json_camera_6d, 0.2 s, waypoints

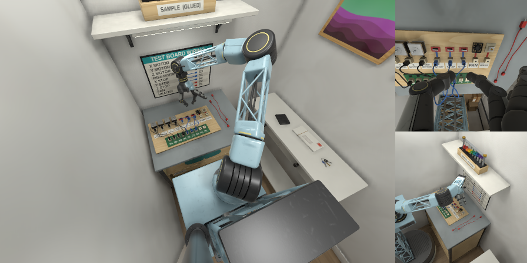R -61 -219 1005, 18 67 72, 91 -38 13, 24, tips 0 -25 176, 30 125 157, 0 23 178, -30 123 158. Base. Camera 907, 0 -54 -84
{"arm": {"position": [-0.061, -0.219, 1.005], "rotation": [-0.364, -0.632, 0.685, 0.914, -0.384, 0.131], "gripper": 0.024, "thumb": [0.000, -0.025, 0.176], "index": [0.030, 0.125, 0.157], "middle": [0.000, 0.023, 0.178], "ring": [-0.030, 0.123, 0.158]}, "base": [0.000, 0.000, 0.000]}

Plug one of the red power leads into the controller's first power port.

{"arm": {"position": [-0.020, -0.241, 1.021], "rotation": [-0.371, -0.729, 0.575, 0.919, -0.378, 0.114], "gripper": 0.024, "thumb": [0.000, -0.025, 0.176], "index": [0.030, 0.125, 0.157], "middle": [0.000, 0.023, 0.178], "ring": [-0.030, 0.126, 0.156]}, "base": [0.000, 0.000, 0.000]}
